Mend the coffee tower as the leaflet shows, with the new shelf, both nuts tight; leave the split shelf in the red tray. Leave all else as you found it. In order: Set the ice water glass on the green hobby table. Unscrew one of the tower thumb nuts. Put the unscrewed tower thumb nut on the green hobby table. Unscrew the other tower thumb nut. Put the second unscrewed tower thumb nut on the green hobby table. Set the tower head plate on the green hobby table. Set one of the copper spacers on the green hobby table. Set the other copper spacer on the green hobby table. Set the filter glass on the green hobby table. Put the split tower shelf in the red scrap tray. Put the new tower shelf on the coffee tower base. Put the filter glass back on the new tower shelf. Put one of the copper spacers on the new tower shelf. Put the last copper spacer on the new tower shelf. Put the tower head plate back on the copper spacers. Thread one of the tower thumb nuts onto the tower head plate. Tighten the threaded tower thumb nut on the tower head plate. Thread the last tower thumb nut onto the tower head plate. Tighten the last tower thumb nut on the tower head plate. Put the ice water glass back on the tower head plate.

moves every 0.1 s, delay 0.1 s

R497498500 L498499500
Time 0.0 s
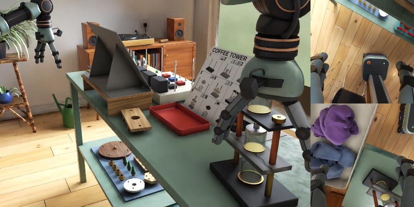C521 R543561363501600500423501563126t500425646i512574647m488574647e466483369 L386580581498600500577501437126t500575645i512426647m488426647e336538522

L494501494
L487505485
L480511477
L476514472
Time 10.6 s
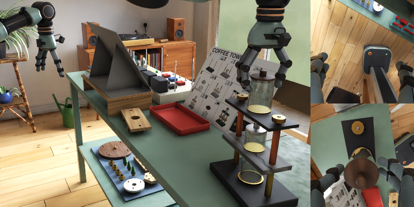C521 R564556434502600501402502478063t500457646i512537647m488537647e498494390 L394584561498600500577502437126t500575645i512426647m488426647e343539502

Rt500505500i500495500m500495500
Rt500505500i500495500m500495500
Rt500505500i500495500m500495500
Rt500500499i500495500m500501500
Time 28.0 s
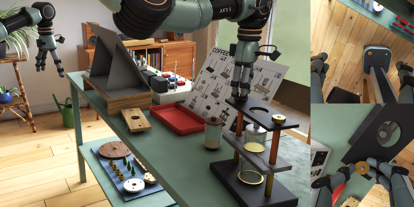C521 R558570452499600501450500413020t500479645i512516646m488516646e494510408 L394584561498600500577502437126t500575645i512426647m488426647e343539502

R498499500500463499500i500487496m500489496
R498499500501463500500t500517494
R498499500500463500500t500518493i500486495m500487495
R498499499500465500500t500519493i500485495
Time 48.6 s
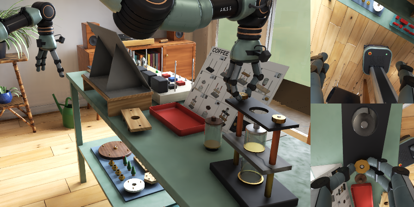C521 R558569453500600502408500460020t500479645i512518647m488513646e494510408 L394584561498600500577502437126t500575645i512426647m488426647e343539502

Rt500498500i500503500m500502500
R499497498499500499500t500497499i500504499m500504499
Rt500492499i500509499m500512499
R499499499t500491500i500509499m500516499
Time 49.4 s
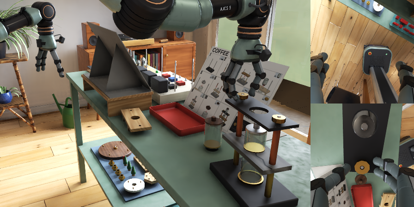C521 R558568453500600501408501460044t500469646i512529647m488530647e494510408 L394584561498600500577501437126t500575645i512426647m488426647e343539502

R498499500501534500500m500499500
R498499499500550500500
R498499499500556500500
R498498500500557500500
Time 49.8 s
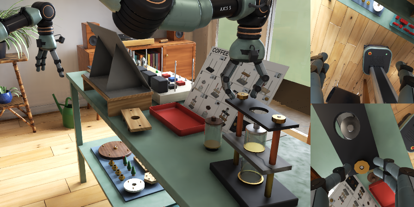C521 R559569453501600501401501510043t500470645i512529647m488529647e494510407 L394584561498600500577501437126t500575645i512426647m488426647e343539502

R498498500500557500500
R498498501500556500500
R498499500500556500500
R498499500500557500500
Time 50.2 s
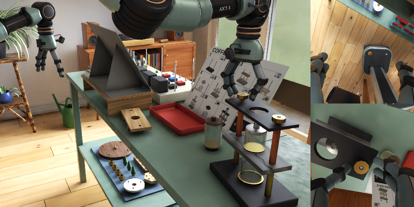C521 R559568454502600500439501579043t500470645i512529647m488529647e494510407 L394584561498600500577501437126t500575645i512426647m488426647e343539502

R498499500500557500500
R499498500500557500500
R499498500500556500500
R499498499500557500500
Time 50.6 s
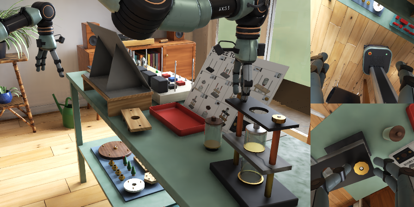C521 R560568454501600499517501599043t500470645i512529647m488529647e493510407 L394584561498600500577502437126t500575645i512426647m488426647e343539502

R498499499500556500500
R499499499500557500500
R499499500500557500500
R498498500500557500500
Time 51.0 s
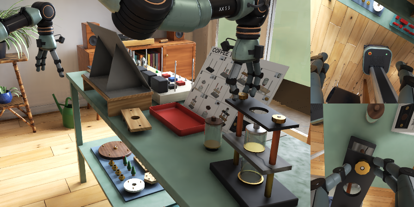C521 R561569452500600498584501555043t500470645i512529647m488529647e494510407 L394584561498600500577502437126t500575645i512426647m488426647e343539502

R498498500500556500500
R498499499500555499500
R498499499500557499500
R498499500500557500500
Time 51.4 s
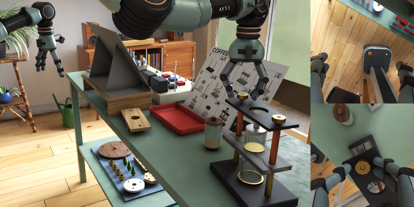C521 R560569451499600499597501477043t500470645i512529647m488529647e494510408 L394584561498600500577501437126t500575645i512426647m488426647e343539502

R499499500500556500500
R499499500500556500500
R498499500500557500500
R498499500500557500500
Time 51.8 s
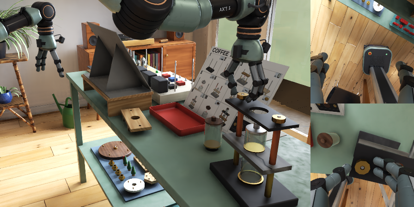C521 R559569451498600500550501413043t500470645i512529647m488529647e494510408 L394584561498600500577501437126t500575645i512426647m488426647e343539502

R498499500500557500500
R498499500500556499500
R498499500500555499500
R498499499500543500500
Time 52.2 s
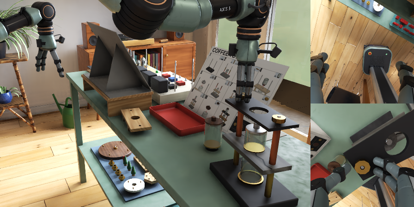C521 R558569452499600501470501404043t500470645i512529647m488529647e494510408 L394584561498600500577501437126t500575645i512426647m488426647e343539502

R499498499500523500500
R499498500
hold
R498499500t500505500i500495500m500495500
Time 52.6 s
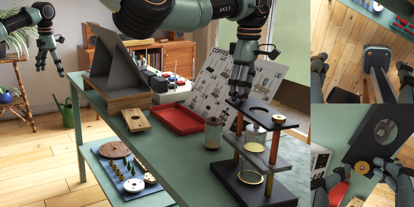C521 R558569452500600502443501418043t500470645i512529647m488529647e494510408 L394584561498600500577502437126t500575645i512426647m488426647e343539502

hold
Rt500505500i500495500m500495500
Rt500505500i500495500m500495500
Rt500505500i500495500m500495500
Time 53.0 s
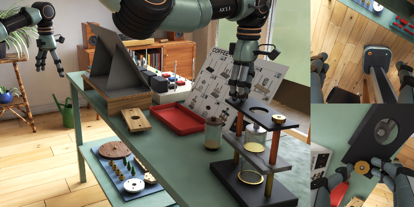C521 R558569452500600502443501418033t500475645i512524647m488524647e494510408 L394584561498600500577501437126t500575645i512426647m488426647e343539502

Rt500505500i500495500m500495500
Rt500499500i500495500m500495500
Rt500499500i500495500m500495500
Ri500498500m500495500
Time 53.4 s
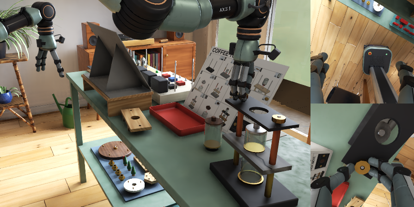C521 R558569452500600501443501418025t500477646i512519647m488519647e494510408 L394584561498600500577501437126t500575645i512426647m488426647e343539502

Ri500501500m500494500
R499498500500488500500t500505499i500497499m500497499
R499498501500466500500t500513496i500490497m500492497
R499498501500451500500t500520492i500485494m500487494
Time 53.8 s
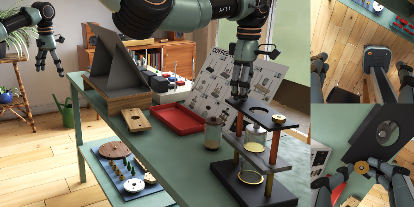C521 R558569452499600501454501411023t500477646i512518647m488516647e494510408 L394584561498600500577501437126t500575645i512426647m488426647e343539502

R499498500500444500500t500515494i500487495m500489495
R499498500500444500500t500516494i500485495m500488495
R499498500500443500500t500518493i500484494m500487494
R499498501501443500500t500520492i500482493m500485494
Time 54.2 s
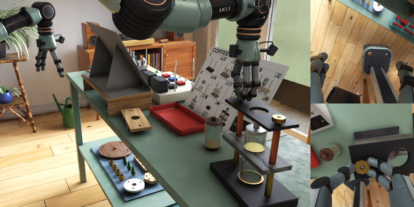C521 R559569451498600500531501405020t500479645i512518647m488515646e494510408 L394584561498600500577502437126t500575645i512426647m488426647e343539502

R499498501501443500500
R499498501501443500500
R499498502500443499500
R499498502500444499500
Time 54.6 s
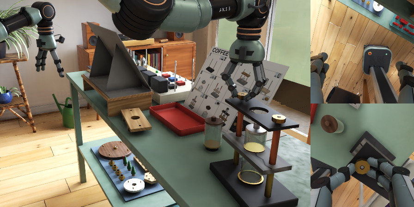C521 R560569451498600499591501458020t500479645i512518646m488515646e494510408 L394584561498600500577502437126t500575645i512426647m488426647e343539502

R498498502500443500500
R498498502500443500500
R498498502500444500500
R497497502501443501500
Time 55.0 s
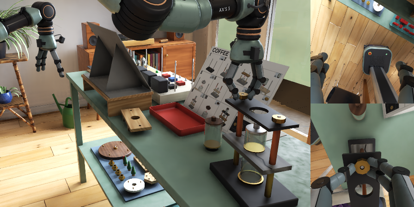C521 R561569452500600498592501538020t500479645i512517646m488515646e493510407 L394584561498600500577502437126t500575645i512426647m488426647e343539502

R497497502500444501500
R497498502500444500500
R496498502500443500500
R496498501500443500500
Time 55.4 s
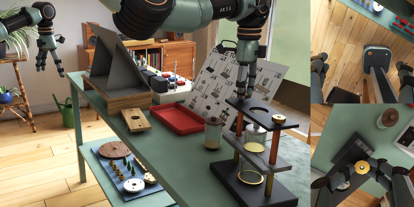C521 R561569453501600498537501593020t500479645i512517646m488514646e494510407 L394584561498600500577502437126t500575645i512426647m488426647e343539502

R496498501500443500500
R496498501500443501500
R496498500500443501500
R496498500500444500500
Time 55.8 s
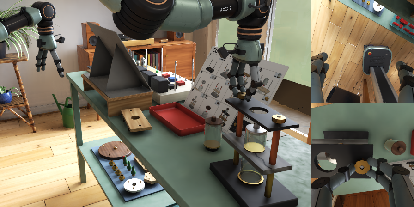C521 R561569454502600500457501590020t500479645i512517646m488514646e494510407 L394584561498600500577502437126t500575645i512426647m488426647e343539502

R496497499500442500500
R496496499500442500500
R496496499500443500500
R497496499500445500500
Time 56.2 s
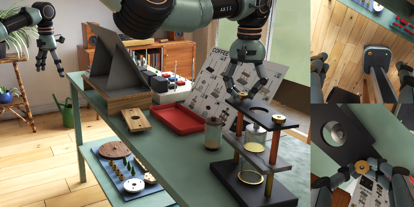C521 R559569454501600501405501530020t500479645i512517646m488514646e494510407 L394584561498600500577502437126t500575645i512426647m488426647e343539502

R497495499500443500500
R498495499500455499500
R498495499500477499500
hold
